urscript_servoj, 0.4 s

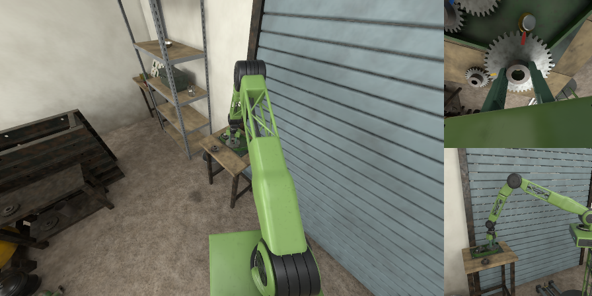R joints -1 61 93 0 26 24, 931 15 93, 0 0 -100, -39 -92 0, 39. Torso joints 855. Base. Head -5 46. Camera 21 188 977, 69 -6 -72, -9 -100 0
servoj([-0.0175, 1.0671, 1.6188, -0.0021, 0.4572, 0.4241])
rq_move(159)
set_torso([0.855])
set_base([0.000, 0.000, 0.0000])
set_head([-0.0868, 0.8032])

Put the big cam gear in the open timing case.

servoj([0.0065, 1.0723, 1.5809, -0.0033, 0.4833, 0.6998])
rq_move(184)
set_base([0.000, 0.000, -0.0003])
set_head([-0.0858, 0.8032])
